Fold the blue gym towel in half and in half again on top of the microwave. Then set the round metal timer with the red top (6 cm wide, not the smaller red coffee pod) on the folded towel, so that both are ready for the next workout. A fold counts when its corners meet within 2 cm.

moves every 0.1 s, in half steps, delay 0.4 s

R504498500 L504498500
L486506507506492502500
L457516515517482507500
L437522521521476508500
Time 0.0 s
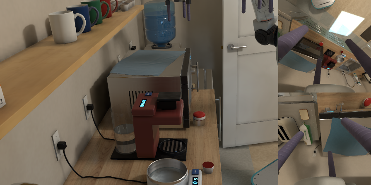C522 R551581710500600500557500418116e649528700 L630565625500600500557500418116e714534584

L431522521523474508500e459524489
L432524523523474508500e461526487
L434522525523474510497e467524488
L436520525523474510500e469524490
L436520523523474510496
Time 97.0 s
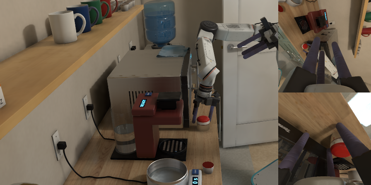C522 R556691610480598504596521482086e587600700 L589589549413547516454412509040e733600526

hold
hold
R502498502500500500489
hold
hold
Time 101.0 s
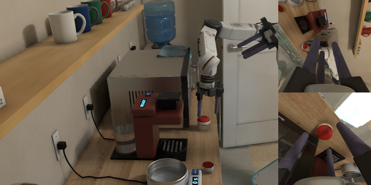C522 R561675597491600502598509482090e591595691 L589589549413547516454412509040e733600526

R502528502
R500558502
R498558502
R498544502
R500536504
R500532504
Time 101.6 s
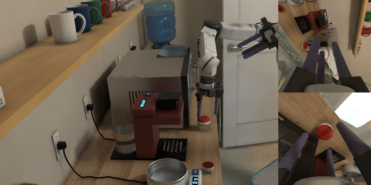C522 R561680597491600502598509482090e590598690 L589589549413547516454412509040e733600526

R498516502
R500504502
hold
R502498502498500500482
hold
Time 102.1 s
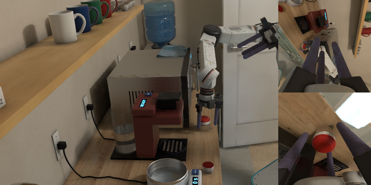C522 R560692597491600502598509482090e590604689 L589589549413547516454412509040e733600526

R502496504500500500500
hold
R500498502
hold
hold
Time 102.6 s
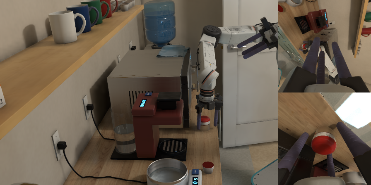C522 R560692597491600501598509482078e589604689 L589589549413547516454412509040e733600526

R502498504500500500488
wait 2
R500498502
hold
R502498502500500500490
R502498502500500500490
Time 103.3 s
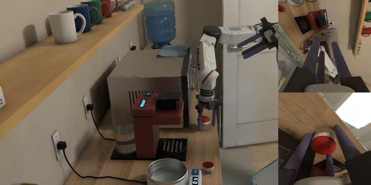C522 R560692597491600502598509482065e589604689 L589589549413547516454412509040e733600526

R500498502500500500490
hold
hold
hold
hold
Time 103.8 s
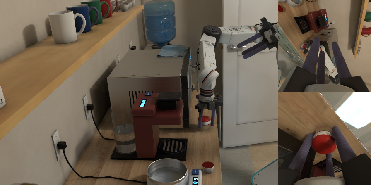C522 R560692597492600502598508482062e589604689 L589589549413547516454412509040e733600526

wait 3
R508470503
R514440505
R521416508
R523406516
R526398522
R524398528
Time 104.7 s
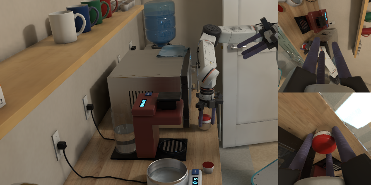C522 R562686597491600502598509482061e590600690 L589590549413547516454412509040e733600526

R521400537
R515402545
R512402551
R512402553
R512402553
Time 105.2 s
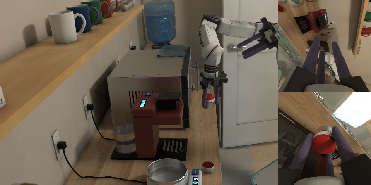C522 R568659603491600501598509482061e591585700 L589589549413547516454412509040e733600526

R510404553
R506406556
R501406560
R495410565
R489414567
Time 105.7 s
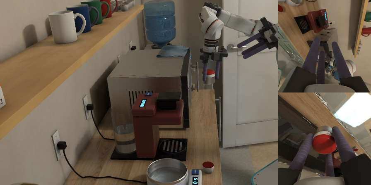C522 R570633617491600501598509482061e595572714 L589589549413547516454412509040e733600526

R479424574
R472438582
R459462589
R449484592
R445494594
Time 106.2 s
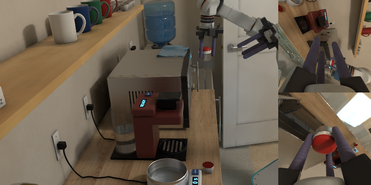C522 R568610635491600501598509482061e601563728 L589589549413547516454412509040e733600526

R443496595
R445496594
R445498594
R447500592
R447502590
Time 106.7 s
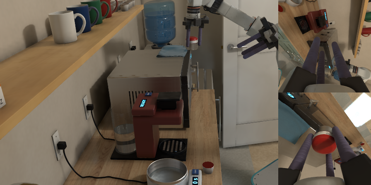C522 R554605660492600501598508482061e604565744 L589589550413547516454412509040e733600526

R454510578
R463520565
R468528555
R473528546
R488516527
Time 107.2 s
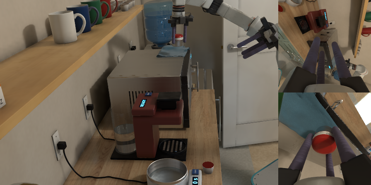C522 R539607684492600501598508482061e607569755 L589589550413547516454412509040e733600526

R499502508
hold
hold
hold
hold
